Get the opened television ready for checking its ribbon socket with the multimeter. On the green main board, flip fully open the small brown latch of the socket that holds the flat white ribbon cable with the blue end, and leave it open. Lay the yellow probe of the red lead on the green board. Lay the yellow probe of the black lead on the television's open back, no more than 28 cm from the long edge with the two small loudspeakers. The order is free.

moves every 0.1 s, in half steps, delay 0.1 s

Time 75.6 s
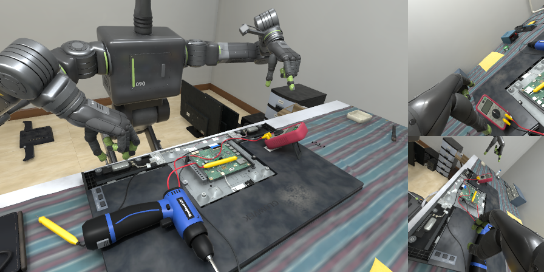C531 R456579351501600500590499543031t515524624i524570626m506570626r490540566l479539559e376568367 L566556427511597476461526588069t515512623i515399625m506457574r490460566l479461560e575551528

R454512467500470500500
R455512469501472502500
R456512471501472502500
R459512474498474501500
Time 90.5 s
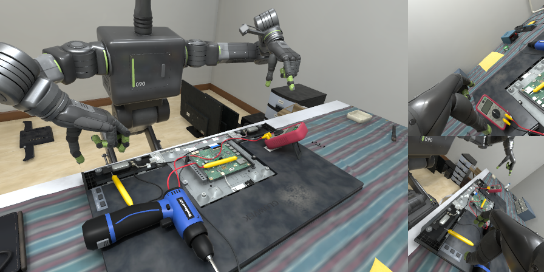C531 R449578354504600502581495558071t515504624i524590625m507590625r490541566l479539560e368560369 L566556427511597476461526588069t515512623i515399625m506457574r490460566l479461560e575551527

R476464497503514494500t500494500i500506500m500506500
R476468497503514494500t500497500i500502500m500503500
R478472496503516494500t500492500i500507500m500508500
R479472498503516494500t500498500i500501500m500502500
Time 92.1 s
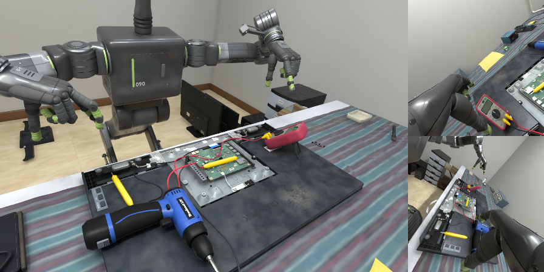C531 R437563351517598505593483532096t515488623i524605625m507606626r490541566l479539560e354556378 L566556427511597476461526588069t515512623i515399625m506457574r490460566l479461560e575551527

hold
hold
hold
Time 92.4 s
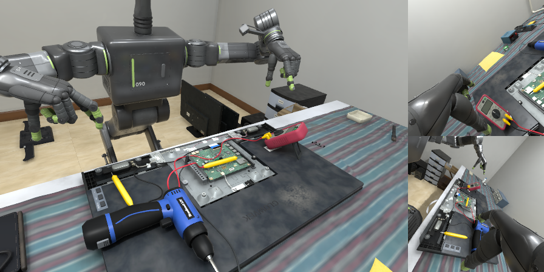C531 R437563351517598505593483532096t515488623i524605625m507606626r490541566l479539560e354556378 L566556427511597476461526588069t515512623i515399625m506457574r490460566l479461560e575551527

hold
hold
hold
hold
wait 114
done
